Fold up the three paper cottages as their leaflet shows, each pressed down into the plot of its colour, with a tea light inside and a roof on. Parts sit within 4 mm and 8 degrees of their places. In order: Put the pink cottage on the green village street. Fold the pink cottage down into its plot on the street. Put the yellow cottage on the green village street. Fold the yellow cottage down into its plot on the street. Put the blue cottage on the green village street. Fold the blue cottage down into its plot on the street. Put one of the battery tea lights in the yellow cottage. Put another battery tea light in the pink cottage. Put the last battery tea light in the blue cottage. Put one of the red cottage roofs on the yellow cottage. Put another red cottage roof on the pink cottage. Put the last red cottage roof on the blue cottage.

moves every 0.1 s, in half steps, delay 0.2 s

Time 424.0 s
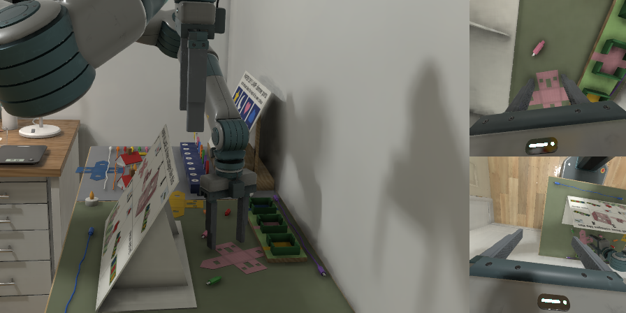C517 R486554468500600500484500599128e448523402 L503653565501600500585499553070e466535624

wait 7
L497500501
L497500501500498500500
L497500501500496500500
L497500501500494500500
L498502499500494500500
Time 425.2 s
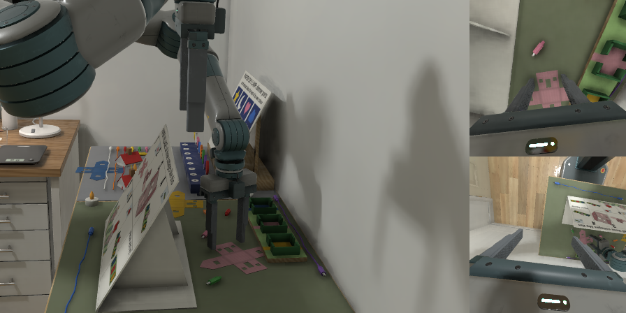C517 R486554468500600500484500599128e448523402 L503653565501600500584499554070e465536623

L498504499500494500500
L498506499
L497506501
L497506501
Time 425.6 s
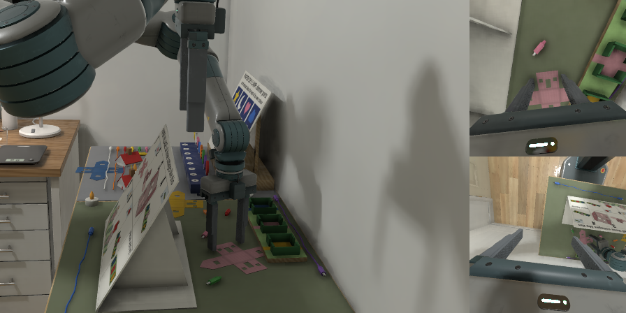C517 R486554468500600500484500599128e448523402 L503654565501600500582499557070e465536623

L497506501
L497506501
L497506501
L497506501
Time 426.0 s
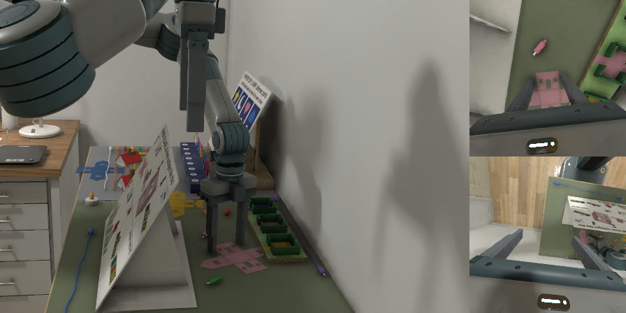C517 R486554468500600500484500599128e448523402 L503655564500600500582499558070e465537623

L497498501
hold
hold
hold
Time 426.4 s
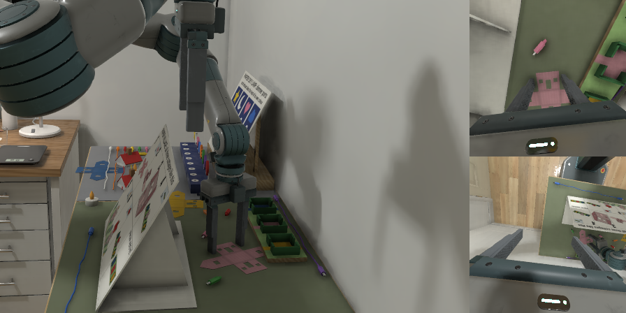C517 R486554468500600500484500599128e448523402 L503656564500600500582500558070e465538622

hold
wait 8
L499500502498500499497
hold
hold
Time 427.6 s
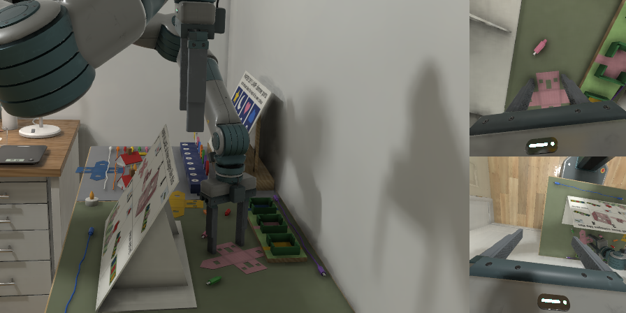C517 R486554468500600500484500599128e448523402 L503656564500600500582499558070e465538622

L499500502500500500497
hold
L497500501500500500497
hold
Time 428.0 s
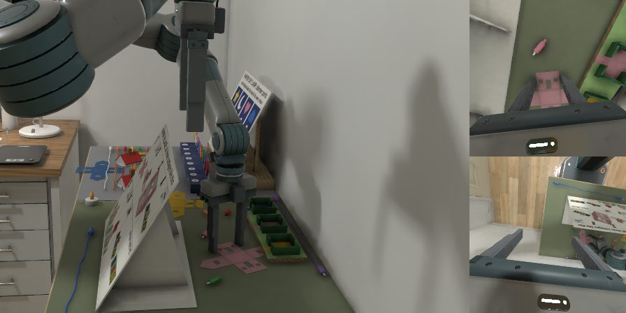C517 R486554468500600500484500599128e448523402 L503656564500600500582500558064e465538623

L497500501500500500497
hold
L497500501500500500497
hold
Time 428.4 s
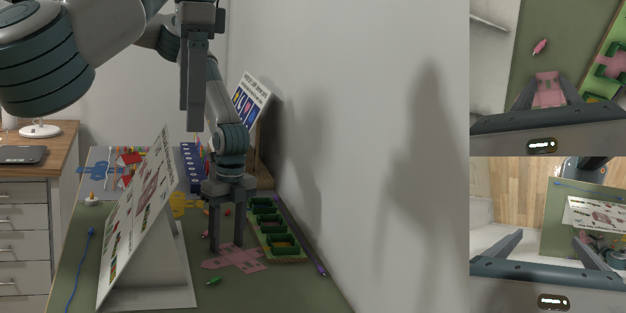C517 R486555468500600500484500599128e448523402 L503656564500600500582500558058e465538623

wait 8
L495498502500498500500
L491496501
L489496500500494500500
L486496496500492500500
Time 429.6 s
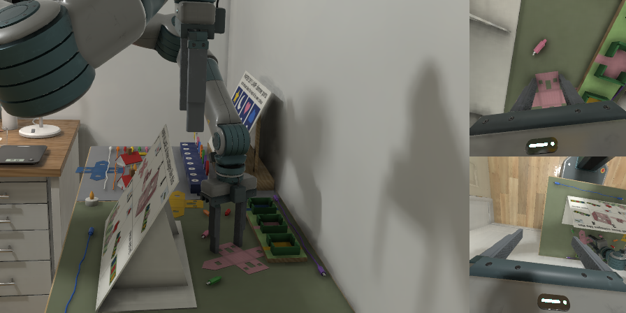C517 R486555468500600500484500599128e448523402 L503656564500600500582500558057e465538622

L485496496500490500500
L483496495500490500500
L484496497500490500500
L484498497500490500500
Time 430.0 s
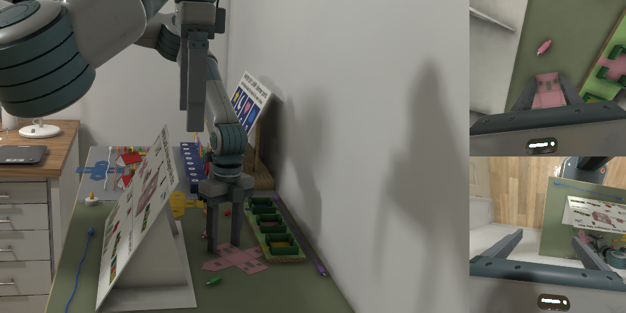C517 R486554468500600500484500599128e448523402 L501656564500600500579500561057e465537623

L484498497500490500500
L485498496498490499500
L485498496498488499500
L485498496500488500500
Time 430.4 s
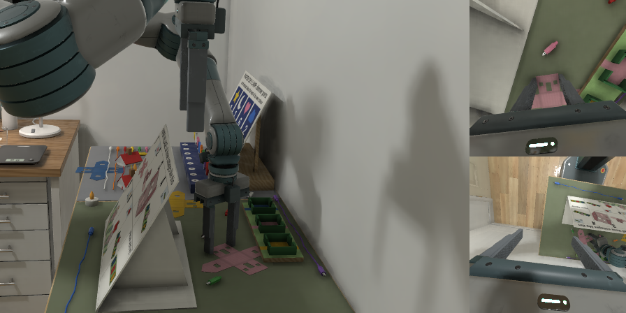C517 R486554468500600500484500599128e448523402 L499656563500600500575500566057e465537623

L482500497500486500500
L482498497500484500500
L481498498500484500500
L483498499500484500500
